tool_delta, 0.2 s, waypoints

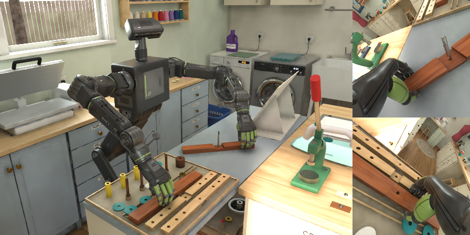R -63 625 873, 0 100 0, 79 0 -62, 50, tips 15 15 124, 21 79 125, 4 79 126, -12 79 122, -28 81 109. L 299 642 1295, 0 100 0, -11 0 99, 38, tips 16 -20 124, 22 -73 126, 5 -73 124, -11 -72 122, -28 -70 109. Base. Camera 663, -1 36 93, 100 2 0

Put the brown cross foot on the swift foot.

R500500503500500500501t500500500i500500500m500500500r500500500l500500500 L500500500500500500485t504457483i498530490m499510497r500508498l500500500 B500500500
